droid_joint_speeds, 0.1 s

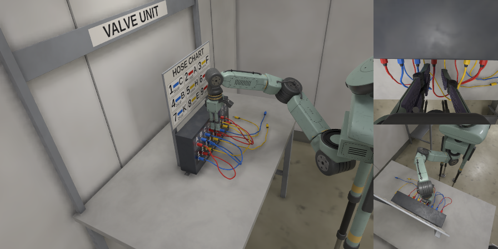R joints 47 118 -76 80 116 -107 40, 747 -13 198, 1 -1 -100, 0 -100 1, 26. Torso joints 589. Base. Camera 267 990 934, 46 -70 -54, -87 -48 -11

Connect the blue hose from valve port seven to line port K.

[0.69, 0.05, 0.20, 0.28, 0.13, 0.07, 0.18, 0.72, -0.021, 0.000, 0.000, 0.00]
